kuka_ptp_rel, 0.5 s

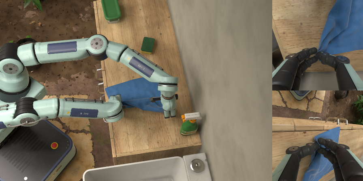R joints -50 92 -25 34 -114 -80 98, 509 420 856, -26 40 -88, -64 61 46, 0, tips 0 -6 173, 15 9 176, -15 8 176. L joints 44 68 64 48 -109 98 -75, 737 541 889, 9 3 -100, -71 71 -4, 0, tips 0 6 172, 15 -10 176, -15 -10 176. Torso joints 528. Camera 1002 -119 2509, -25 36 -90, 81 59 1

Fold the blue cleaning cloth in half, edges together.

R: PTP_REL {A1 1.41, A2 0.62, A3 0.77, A4 -1.17, A5 0.51, A6 -1.21, A7 -0.63}
L: PTP_REL {A1 -4.35, A2 3.41, A3 -1.99, A4 -4.93, A5 -1.83, A6 -0.32, A7 0.28}
SET_torso({t1 -1.1})
